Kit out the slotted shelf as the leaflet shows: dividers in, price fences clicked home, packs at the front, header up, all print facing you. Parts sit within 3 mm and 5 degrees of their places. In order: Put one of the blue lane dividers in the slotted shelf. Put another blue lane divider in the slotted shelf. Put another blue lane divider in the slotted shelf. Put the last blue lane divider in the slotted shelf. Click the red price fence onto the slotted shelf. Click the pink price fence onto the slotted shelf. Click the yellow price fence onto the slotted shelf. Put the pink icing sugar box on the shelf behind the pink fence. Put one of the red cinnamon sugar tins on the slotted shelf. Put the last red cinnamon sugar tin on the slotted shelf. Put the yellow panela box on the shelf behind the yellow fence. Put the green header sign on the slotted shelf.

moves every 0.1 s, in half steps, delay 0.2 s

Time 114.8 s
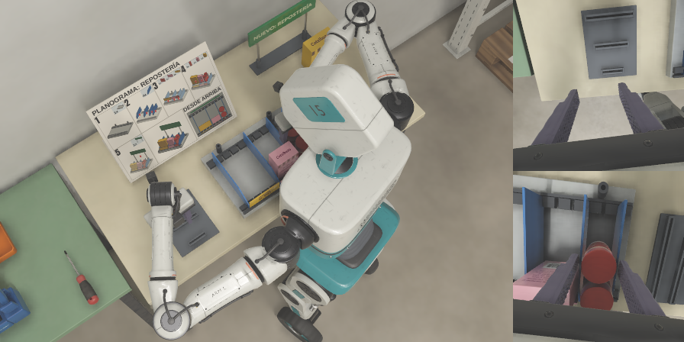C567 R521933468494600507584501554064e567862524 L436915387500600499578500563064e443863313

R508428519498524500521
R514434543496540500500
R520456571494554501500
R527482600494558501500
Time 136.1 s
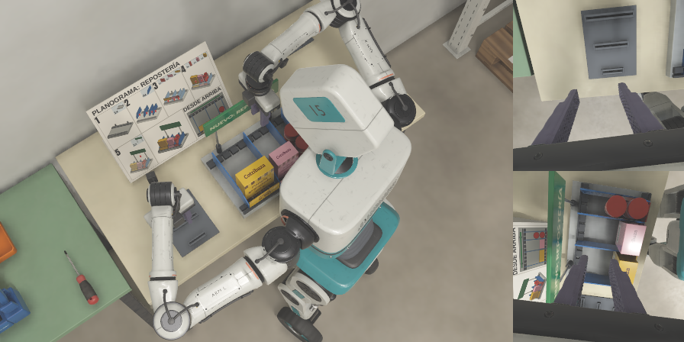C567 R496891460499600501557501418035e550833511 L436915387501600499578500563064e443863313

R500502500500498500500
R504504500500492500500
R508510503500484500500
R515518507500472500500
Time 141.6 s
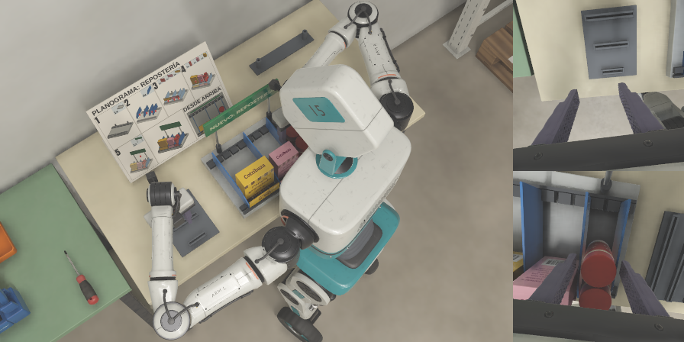C567 R521934468500600500582500557070e570865525 L436915387501600499578500563064e443863313

R498474500
R498450500
R500430502
R500416502
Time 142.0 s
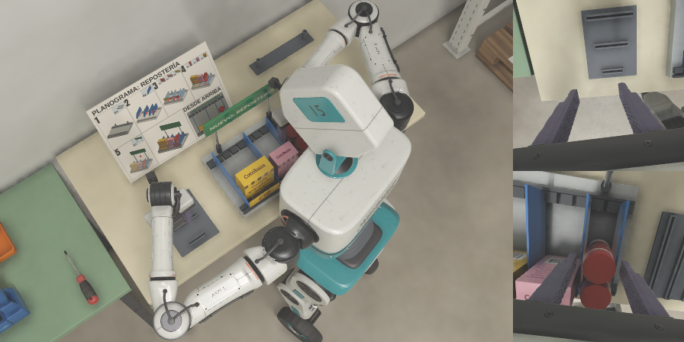C567 R521930468499600500582500557070e570863525 L436915387500600499578500563064e443863313

R500410502
R500412500
R500422498e497454492
R500444498
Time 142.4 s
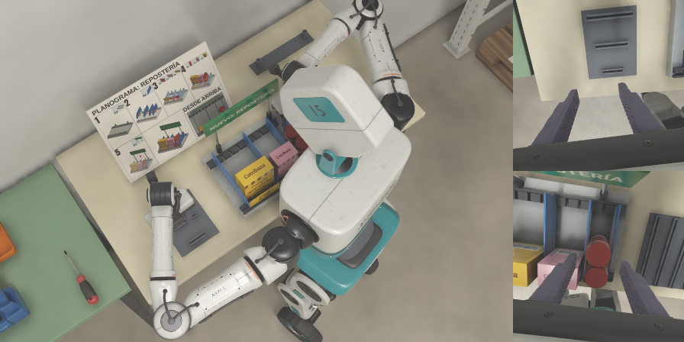C567 R521912469499600500582501557070e570855524 L436915387500600499578500563064e443863313

R502466500
R502486502
R500496500
hold
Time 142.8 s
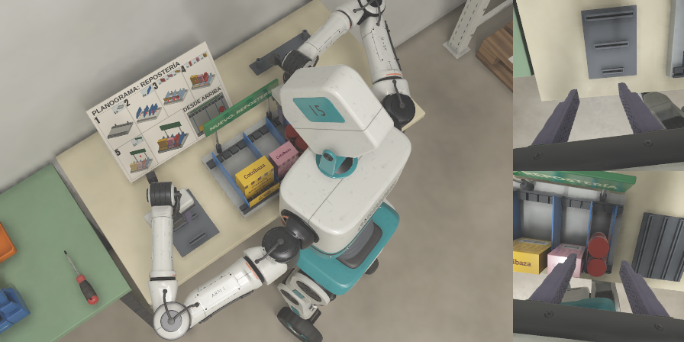C567 R521901469499600500582501557070e570848523 L436915387500600499578500563064e443863313

hold
hold
hold
hold
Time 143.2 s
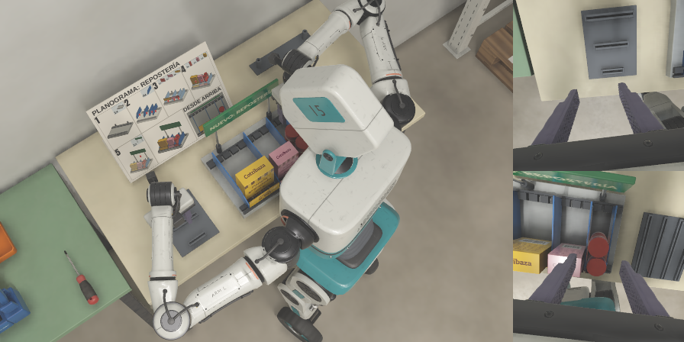C567 R521901469499600500582500557070e570847523 L436915387500600499578500563064e443863313

hold
hold
hold
hold
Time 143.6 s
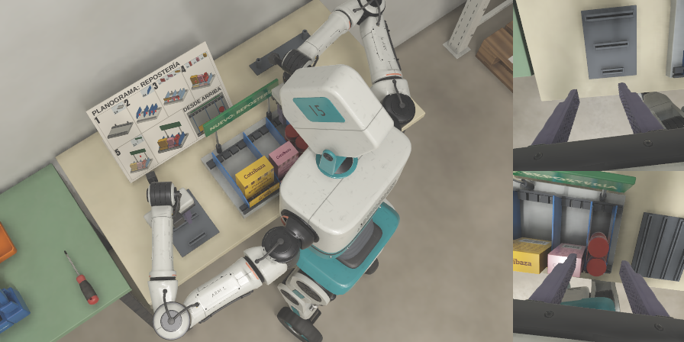C567 R521901469499600500582500557070e570847523 L436915387500600499578500563064e443863313

hold
hold
hold
hold
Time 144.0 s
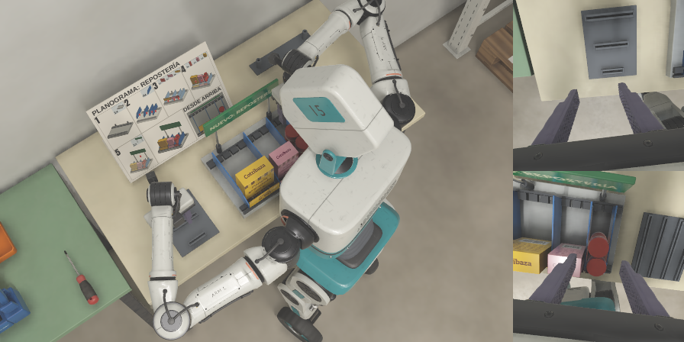C567 R521901469499600500582500557070e570847523 L436915387500600499578500563064e443863313

done
